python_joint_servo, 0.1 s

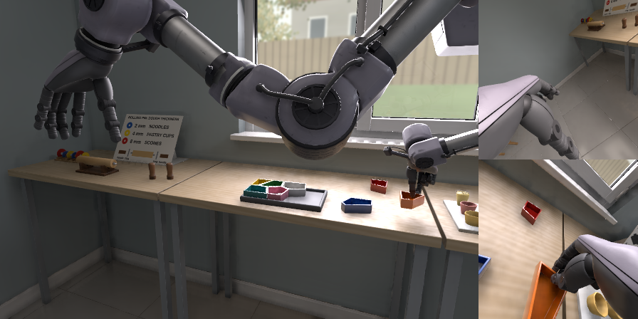R joints -50 -7 116 -42 -77 113, 67 -349 79, 0 1 -100, -24 -97 -1, 0, tips 15 40 124, 21 54 125, 5 53 125, -12 42 56, -28 39 51. L joints 30 27 96 27 -89 3, 593 425 352, 0 0 -100, -100 0 0, 96, tips 15 12 123, 26 -105 124, 5 -106 125, -16 -106 122, -40 -102 103. Torso joints 677. Base. Camera 119 773 429, 46 -86 -23, -88 -47 -1
right.servo_j([-0.876, -0.119, 2.019, -0.728, -1.337, 1.972])
right.gripper.move(0.000)
right.move_thumb(0.015, 0.040, 0.124)
right.move_index(0.021, 0.054, 0.125)
right.move_middle(0.005, 0.053, 0.125)
right.move_ring(-0.012, 0.042, 0.056)
right.move_little(-0.028, 0.039, 0.051)
left.servo_j([0.519, 0.472, 1.684, 0.468, -1.545, 0.051])
left.gripper.move(0.096)
left.move_thumb(0.015, 0.012, 0.123)
left.move_index(0.026, -0.105, 0.124)
left.move_middle(0.005, -0.106, 0.125)
left.move_ring(-0.016, -0.106, 0.122)
left.move_little(-0.040, -0.102, 0.103)
torso.move(0.677)
base.move(0.000, 0.000, 0.000)

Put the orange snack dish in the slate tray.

right.servo_j([-0.888, -0.094, 2.037, -0.741, -1.256, 1.867])
right.move_thumb(0.019, 0.066, 0.111)
right.move_index(0.020, 0.040, 0.119)
right.move_middle(0.005, 0.041, 0.118)
right.move_little(-0.027, 0.040, 0.051)
